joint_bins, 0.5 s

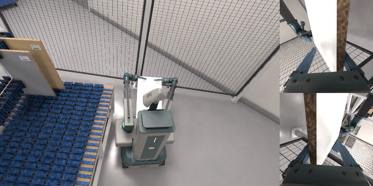R joints 26 88 102 68 -98 -22, 646 -213 406, 26 89 -37, -20 42 88, 73. L joints -1 103 103 69 -86 -17, 670 -61 407, 6 -93 -37, 29 37 -88, 73. Torso joints 6. Camera -801 306 2076, 60 -14 -79, -10 -99 10

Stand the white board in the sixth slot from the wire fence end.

131 128 128 149 120 123 181 130 126 126 148 122 118 184 128
